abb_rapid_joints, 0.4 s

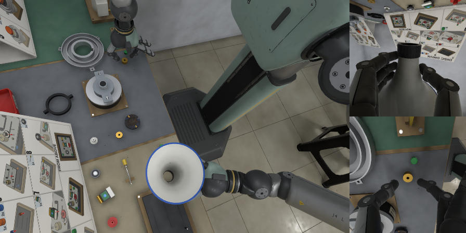R joints 99 37 -125 120 -60 -8 -12, 413 -186 40, 0 0 -100, -100 0 0, 36, tips 0 -27 145, 23 103 129, 0 26 146, -23 103 129. L joints 23 89 -96 132 55 4 -44, 427 281 174, 89 -44 -12, 45 89 3, 38, tips 0 29 145, 23 -25 146, 0 -26 146, -23 -33 146. Torso joints 754. Base. Camera 550 296 766, -30 -26 -92, -92 35 20
T_ROB_R: MoveAbsJ [98.8,37.0,-125.5,119.8,-60.2,-8.2,-11.6], vmax, fine, tool0;
T_ROB_R: g_MoveTo 36.0;
T_ROB_R: Set_thumb [0.0,-27.4,145.0];
T_ROB_R: Set_index [23.0,102.7,129.2];
T_ROB_R: Set_middle [0.0,26.3,146.2];
T_ROB_R: Set_ring [-23.0,102.5,129.1];
T_ROB_L: MoveAbsJ [22.7,89.0,-96.0,131.9,55.2,4.3,-43.9], vmax, fine, tool0;
T_ROB_L: g_MoveTo 37.7;
T_ROB_L: Set_thumb [0.0,29.3,144.6];
T_ROB_L: Set_index [23.0,-24.6,146.2];
T_ROB_L: Set_middle [0.0,-26.1,146.4];
T_ROB_L: Set_ring [-23.0,-32.8,146.1];
Set_torso [754.4];
Set_base [0.0,0.0,0.0];

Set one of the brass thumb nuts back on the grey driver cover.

T_ROB_R: MoveAbsJ [96.5,36.8,-125.0,118.6,-59.9,-9.7,-12.4], vmax, fine, tool0;
T_ROB_R: g_MoveTo 36.1;
T_ROB_R: Set_thumb [0.0,-27.5,144.9];
T_ROB_R: Set_index [23.0,102.6,129.2];
T_ROB_R: Set_middle [0.0,26.8,146.2];
T_ROB_R: Set_ring [-23.0,102.2,129.5];
T_ROB_L: MoveAbsJ [23.0,90.1,-95.7,133.1,54.8,4.0,-43.9], vmax, fine, tool0;
T_ROB_L: g_MoveTo 23.2;
T_ROB_L: Set_thumb [0.0,19.8,142.1];
T_ROB_L: Set_index [23.0,-20.6,145.2];
T_ROB_L: Set_middle [0.0,-18.3,144.4];
T_ROB_L: Set_ring [-23.0,-27.8,145.5];
Set_torso [747.3];
Set_base [0.1,0.1,0.0];
